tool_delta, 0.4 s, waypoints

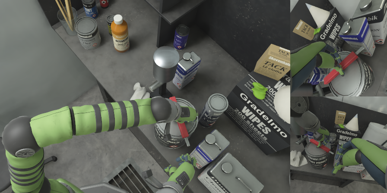R 97 881 119, -11 94 32, 86 -8 51, 35, tips 15 16 147, 24 66 144, 6 66 143. L 135 958 308, -7 98 20, -99 -5 -13, 23, tips 15 -23 147, 23 -62 144, 6 -60 144. Camera 1182, 0 92 39, 100 0 0

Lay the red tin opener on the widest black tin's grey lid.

R501499500500500500501t500500500i500499500m500500500 L500501502500500500486t502484500i498513496m500506498
